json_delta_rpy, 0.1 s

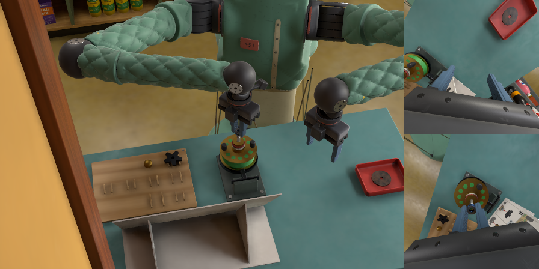R 624 -26 175, 0 0 -100, 50 87 0, 19. L 689 213 203, 0 0 -100, 61 79 0, 75. Camera 1808 104 1514, -65 -13 -75, -16 99 -4

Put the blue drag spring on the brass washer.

{"right": {"position": {"x": 0.1, "y": -1.0, "z": -1.9}, "grip": 0.13}}
